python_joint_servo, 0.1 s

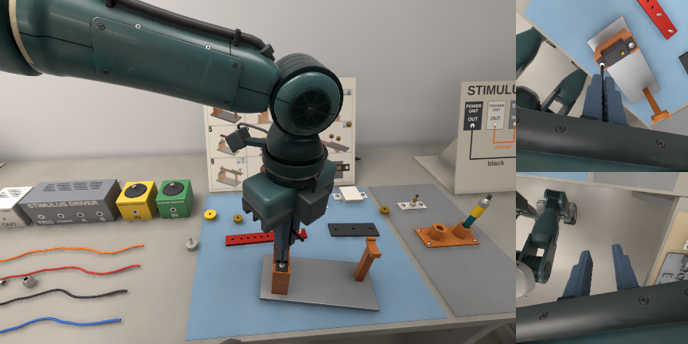R joints 85 114 -46 137 -58 114 13, 179 -396 1081, -1 0 -100, 30 -95 0, 26. L joints 123 2 -104 102 122 -73 122, 326 -69 1018, 0 0 -100, 52 -86 0, 3. Torso joints 360. Base. Head -6 37. Camera 116 -8 1301, 79 -8 -61, -10 -100 0
right.servo_j([1.475, 1.995, -0.810, 2.387, -1.016, 1.987, 0.221])
right.gripper.move(0.026)
left.servo_j([2.152, 0.040, -1.810, 1.774, 2.123, -1.283, 2.125])
left.gripper.move(0.003)
torso.move(0.360)
base.move(0.000, 0.000, 0.000)
head.move(-0.100, 0.650)

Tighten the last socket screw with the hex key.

left.servo_j([2.195, 0.029, -1.851, 1.776, 2.166, -1.240, 2.460])
left.gripper.move(0.000)
head.move(-0.101, 0.650)
